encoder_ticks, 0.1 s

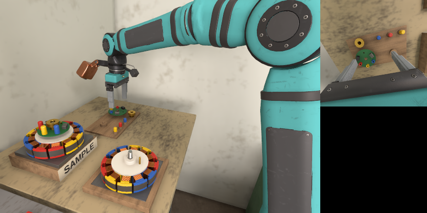R joints 12 11 93 0 76 -29, 748 -147 95, 0 1 -100, -29 96 1, 99. Base. Camera 215 364 408, 49 -77 -42, -83 -56 6
2186,2174,3110,2052,2909,1717,99,0,0,2048

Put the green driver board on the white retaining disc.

2201,2212,3091,2050,2890,1705,99,0,0,2048
